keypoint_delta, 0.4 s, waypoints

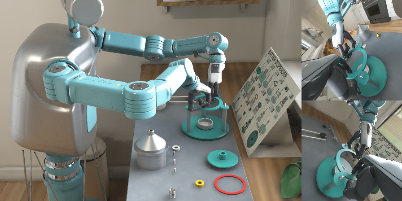R 160 746 1404, -3 100 1, 84 2 55, 12, tips 17 27 106, 17 67 108, 6 43 71. L 220 746 1504, -2 100 1, 9 -1 100, 13, tips 17 -27 106, 17 -67 108, 6 -43 71. Base. Camera 865, -1 45 89, 100 3 0

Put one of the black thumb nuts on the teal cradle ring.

R500459499497499497505499502t500500500i500500500m500501503 L499459498501500504500501495t500500500i500500500m500500503 B500500500
